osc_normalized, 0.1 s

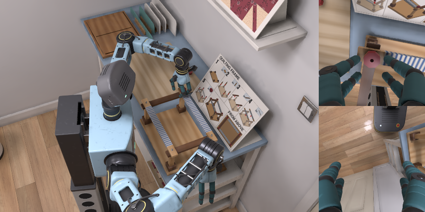R 360 -250 1137, 0 0 -100, 0 100 0, 112, tips 19 -66 131, 19 66 131, -19 66 131, -19 -66 131. L 376 334 1008, 0 0 -100, 46 -89 0, 42, tips 19 29 131, 19 -29 131, -19 -29 131, -19 29 131. Base. Camera 123 -807 2259, 8 64 -76, 99 -11 1

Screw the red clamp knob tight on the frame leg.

[0.000, 0.000, 0.000, 0.000, 0.000, 0.000, -1.00, 0.000, 0.000, 0.000, 0.000, 0.000, 0.000, 0.000, 0.000, 0.000, 0.000, 0.000, 0.000, 0.000, 0.000, 0.000, 0.000, 0.000, 0.000, 0.24, 0.000, 0.000, 0.000, 0.000, 0.000, 0.000, 0.000, 0.000, 0.000, 0.000, 0.000, 0.000, 0.000, 0.000, 0.000]
